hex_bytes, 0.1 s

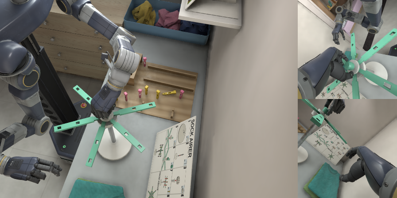R -331 845 188, 56 81 -17, 82 -57 0, 70, tips 15 4 125, 24 89 126, 6 89 125, -10 40 66, -21 39 60. L -141 762 396, 5 100 -8, 78 1 63, 26, tips 15 -19 124, 15 -75 126, 6 -43 74, -10 -41 66, -21 -39 59. Base. Camera 1893, 3 86 51, 100 -3 0

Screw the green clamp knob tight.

8008008008008008004388008008008008008008008008008008008008008008007FF8057FD7F883B74EB9F800800800800800800800800800800800800800800800800800800
